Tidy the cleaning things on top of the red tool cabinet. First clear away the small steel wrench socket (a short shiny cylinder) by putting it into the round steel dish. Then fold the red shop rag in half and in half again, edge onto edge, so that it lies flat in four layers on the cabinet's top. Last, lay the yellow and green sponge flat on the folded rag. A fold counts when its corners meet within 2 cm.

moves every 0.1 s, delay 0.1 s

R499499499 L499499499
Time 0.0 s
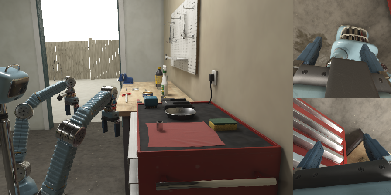C512 R446609543500600500426500568094e413583478 L372603612500600500574500432094e313582574

R499496499 L499496499
R500490499e500491501 L500490500e501491500
R500481500e500482501 L500481500e501482500
R499474500e501477501 L499474499e501477501
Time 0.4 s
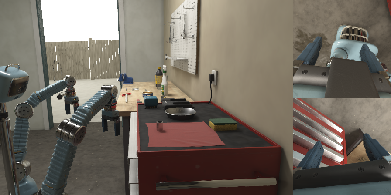C512 R446606543500600500426500568094e413579478 L372599612500600500574500432094e313579574

R499470499e501478503 L499471499e504478501
R500473499e501478503 L500473500e504479501
R499476500e500478501 L500476499e501478500
R499478500e500478500 L499477499e500478500
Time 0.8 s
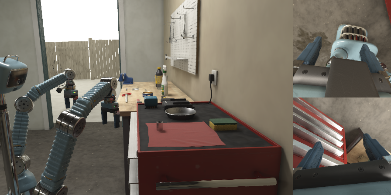C512 R446595543500600500426500568094e414570479 L372588612500600500573500432094e314570574

R499478499e500478500 L499477499e499478500
R500482499e500478498 L499482500e497478500
Re500485498 L499491500e496485499
hold
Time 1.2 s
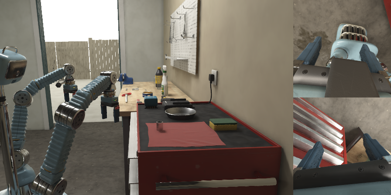C512 R446589543500600500426500568094e413562478 L371582612500600500574500432094e313561574

hold
hold
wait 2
R499498500
R498498502502500500500
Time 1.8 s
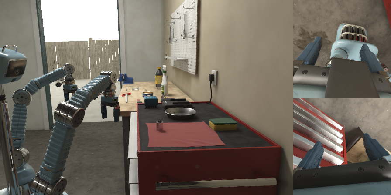C512 R446589543500600500426500568094e413562478 L372582612500600500574500432094e313561573

R496499505504500501500
R493499509508501503500
R491498515511502504500
R487496520515503505500
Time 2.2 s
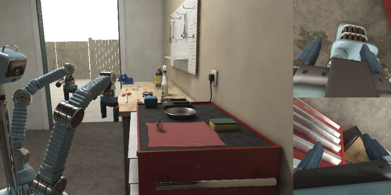C512 R444589546497600508427493568094e413561476 L372582612500600500574500432094e313561573

R484494525518503507500
R481490527521505509500
R479486530524507512500
R477478532527509515500
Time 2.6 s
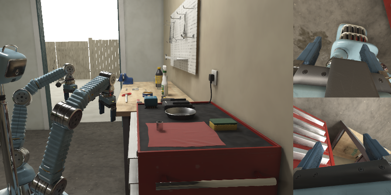C512 R438587557489594533433468567094e411561470 L372582612500600500574500432094e313561573

R477471533529512517500
R479463532530515520500
R484455528531517523500
R491448523531520526500
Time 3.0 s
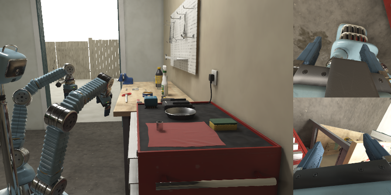C512 R430575571478568570457429556094e408561461 L371582612500600500574500432094e313561573

R500444516532523529500
R511443508531526532500
R526445497530528535500
R551439484532532536500e484504476
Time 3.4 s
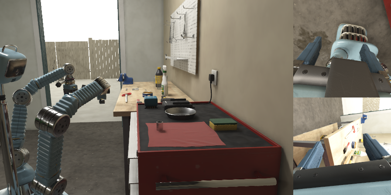C512 R432553577488523596507403524094e403563450 L372582612500600500574500432094e313561574

R591424460537540534500e483502483
R627410426541548531500e485500492
R635412395541552527500e489499498
R612430385536549522500e494498502
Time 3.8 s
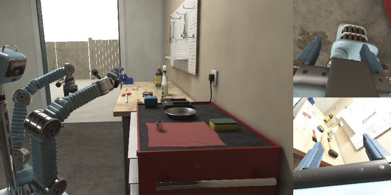C512 R471522555544478587544421457094e397563447 L372582612500600500574500432094e313562574

R583451390530544519500e499498504
R561471398524540521500
R544488406521535523500
R530504414518530524500
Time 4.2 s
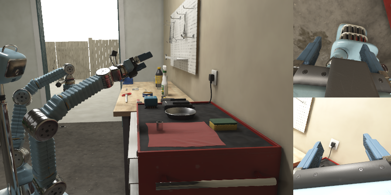C512 R503506512589472535522458412094e397562448 L372582612500600500574500432094e313561574

R519516424516526525500
R508524437514521526500e501498508
R499528449512516526500e501497509
R492529459510512525500e502498508
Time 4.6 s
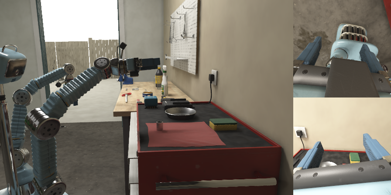C512 R509514483600502500501483402094e397562451 L372582612500600500574500432094e313561574

R488528469509509523500e504499506
R485526478508506521500e504499505
R484522485507504519500e503499505
R484518490505502516500
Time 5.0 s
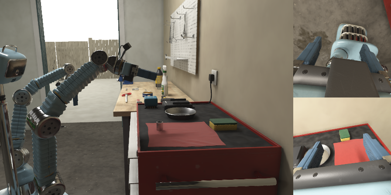C512 R504525472594533492494495400094e398561452 L372582612500600500574500432094e313562574

R486514493504501513500
R488510495503500510500
R491506497502500507500
R494503499501500504500
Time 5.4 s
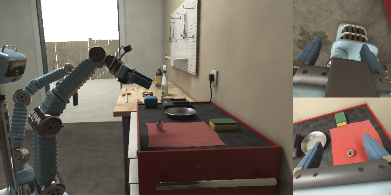C512 R500531469587548493493499400094e399561453 L372582612500600500574500432094e313561574

hold
hold
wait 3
R498497499
hold
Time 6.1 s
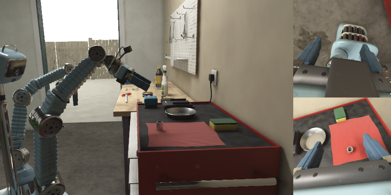C512 R498532469586551494493500400094e399561453 L372582612500600500574500432094e313561574

R498497499
hold
hold
hold
R502516497501501506489
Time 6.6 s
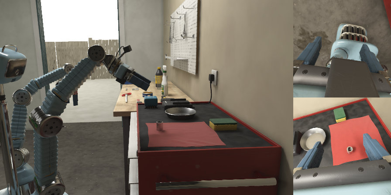C512 R498531469586551494493500400094e399561453 L372582612500600500574500432094e313561574

R506534495502503511473
R510549493502505516500
R510553492502505517485
R509550492501505517500
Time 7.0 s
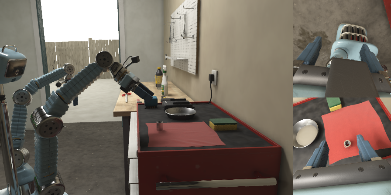C512 R502550466573567491487501401056e401561453 L372582612500600500574500432094e313561574

R507541493501504514500
R503525497501503509500
hold
R498499500
